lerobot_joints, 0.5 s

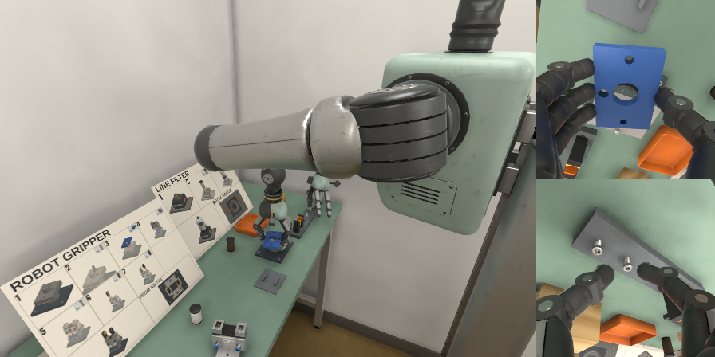R joints 64 56 -95 80 -50 1 -38, 535 -344 64, 10 24 -96, -87 50 3, 20, tips 0 -19 145, 23 102 129, 0 18 146, -23 100 131. L joints 76 7 -104 81 -72 -12 18, 479 -13 111, 0 0 -100, 84 55 0, 51, tips 0 35 145, 23 -34 146, 0 -34 146, -23 -34 146. Torso joints 941. Base. Camera -38 609 714, 59 -68 -43, -76 -66 0
{"right_j1.pos": 64.1, "right_j2.pos": 55.6, "right_j3.pos": -95.5, "right_j4.pos": 80.1, "right_j5.pos": -49.6, "right_j6.pos": 1.0, "right_j7.pos": -37.8, "right_grip.pos": 16, "right_thumb_x.pos": 0.0, "right_thumb_y.pos": -19.4, "right_thumb_z.pos": 144.8, "right_index_x.pos": 23.0, "right_index_y.pos": 102.4, "right_index_z.pos": 129.0, "right_middle_x.pos": 0.0, "right_middle_y.pos": 17.9, "right_middle_z.pos": 146.4, "right_ring_x.pos": -23.0, "right_ring_y.pos": 100.0, "right_ring_z.pos": 131.5, "left_j1.pos": 75.8, "left_j2.pos": 6.9, "left_j3.pos": -104.2, "left_j4.pos": 81.4, "left_j5.pos": -72.0, "left_j6.pos": -11.7, "left_j7.pos": 17.8, "left_grip.pos": 41, "left_thumb_x.pos": 0.0, "left_thumb_y.pos": 35.3, "left_thumb_z.pos": 144.8, "left_index_x.pos": 23.0, "left_index_y.pos": -33.9, "left_index_z.pos": 146.5, "left_middle_x.pos": 0.0, "left_middle_y.pos": -33.9, "left_middle_z.pos": 146.5, "left_ring_x.pos": -23.0, "left_ring_y.pos": -33.9, "left_ring_z.pos": 146.4, "t1.pos": 941.0, "forward.pos": 0.0, "left.pos": 0.0, "turn_left.pos": 0.0}

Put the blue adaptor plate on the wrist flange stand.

{"right_j1.pos": 64.2, "right_j2.pos": 55.7, "right_j3.pos": -95.4, "right_j4.pos": 80.3, "right_j5.pos": -49.8, "right_j6.pos": 1.0, "right_j7.pos": -37.8, "right_grip.pos": 16, "right_thumb_x.pos": 0.0, "right_thumb_y.pos": -18.8, "right_thumb_z.pos": 144.7, "right_index_x.pos": 23.0, "right_index_y.pos": 102.2, "right_index_z.pos": 129.3, "right_middle_x.pos": 0.0, "right_middle_y.pos": 17.4, "right_middle_z.pos": 146.4, "right_ring_x.pos": -23.0, "right_ring_y.pos": 103.4, "right_ring_z.pos": 128.2, "left_j1.pos": 74.3, "left_j2.pos": 0.7, "left_j3.pos": -101.7, "left_j4.pos": 70.4, "left_j5.pos": -73.3, "left_j6.pos": -10.9, "left_j7.pos": 50.9, "left_grip.pos": 29, "left_thumb_x.pos": 0.0, "left_thumb_y.pos": 24.5, "left_thumb_z.pos": 142.8, "left_index_x.pos": 23.0, "left_index_y.pos": -27.9, "left_index_z.pos": 145.5, "left_middle_x.pos": 0.0, "left_middle_y.pos": -27.9, "left_middle_z.pos": 145.5, "left_ring_x.pos": -23.0, "left_ring_y.pos": -27.9, "left_ring_z.pos": 145.4, "t1.pos": 939.7, "forward.pos": 0.1, "left.pos": 0.0, "turn_left.pos": 0.0}
